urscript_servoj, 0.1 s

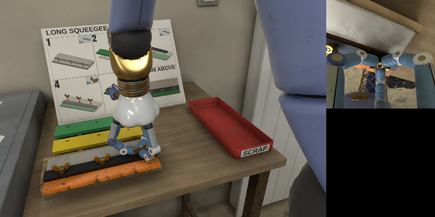R joints -12 22 -17 122 10 37 103, 437 -20 50, 0 0 -100, -42 -91 0, 9, tips 0 -13 130, 10 5 130, -12 7 131. Torso joints 531. Base. Camera 57 170 381, 74 -49 -46, -57 -82 -2
servoj([-0.2024, 0.3871, -0.2911, 2.1368, 0.1781, 0.6390, 1.7959])
rq_move(239)
set_thumb([0.000, -0.013, 0.130])
set_index([0.010, 0.005, 0.130])
set_middle([-0.012, 0.007, 0.131])
set_torso([0.531])
set_base([0.000, 0.000, 0.0000])

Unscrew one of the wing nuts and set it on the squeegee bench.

servoj([-0.0973, 0.3744, -0.1675, 2.1389, 0.0997, 0.6330, 1.3277])
rq_move(255)
set_thumb([0.000, -0.007, 0.126])
set_index([0.001, 0.000, 0.124])
set_middle([0.000, 0.001, 0.124])
set_base([0.000, 0.000, -0.0001])
